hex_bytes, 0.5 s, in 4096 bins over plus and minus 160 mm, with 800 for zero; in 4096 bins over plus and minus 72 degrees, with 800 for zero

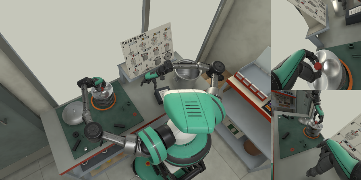R 92 1038 693, -7 97 -25, -96 0 28, 60, tips 16 -4 125, 15 98 126, 6 43 74, -10 40 66, -22 39 60. L -257 1078 702, 0 100 0, -50 0 -87, 29, tips 16 -25 124, 25 -71 125, 6 -68 124, -10 -43 56, -22 -41 51. Base. Camera 1252, 0 84 54, 100 0 0

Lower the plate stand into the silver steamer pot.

80080080080080080061280080080080080080080080080080080080080080080080A7FE7F87F67FF2997F97FE8468007F37C08008007A380D80281B87180980E856800800800
